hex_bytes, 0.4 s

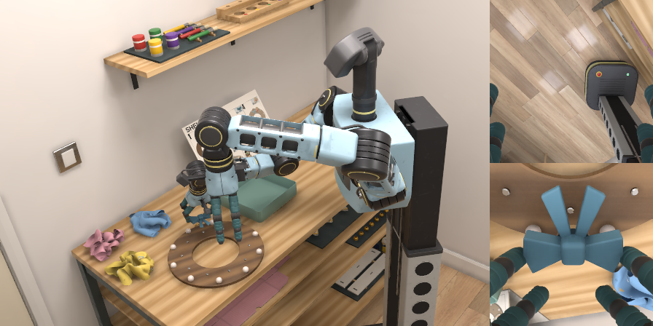R -283 1140 1546, -16 93 34, -90 0 -43, 70, tips 19 -42 131, 19 45 131, -19 29 131, -19 -28 131. L -112 718 943, 0 100 0, -9 0 100, 112, tips 19 66 131, 19 -66 131, -19 -66 131, -19 66 131. Base. Camera 1242, -5 53 85, 99 10 0

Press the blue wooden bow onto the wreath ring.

8187F58C880B7FF80B8128008427F67F37977E880079E7EC80085F7EC7FE7FD800800800800000800800800800800800800800800800800800800800800
